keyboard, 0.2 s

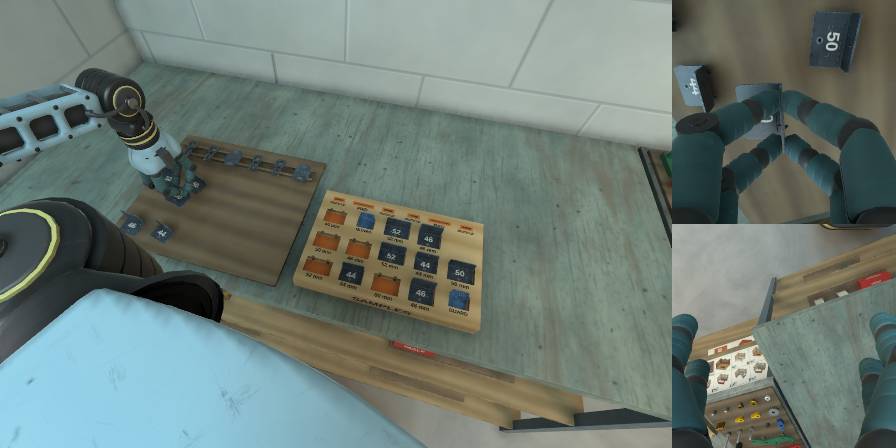R 465 278 -61, 0 100 0, -81 0 59, 112, tips 19 -66 131, 19 66 131, -19 66 131, -19 -66 131. L -331 512 444, 4 100 6, 55 -7 84, 0, tips 18 4 130, 19 -8 130, -19 -6 131, -19 6 130. Base. Head 36 56. Camera 601, 0 83 56, 100 0 0

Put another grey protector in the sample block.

L> d41 r5 s17 k1 q1
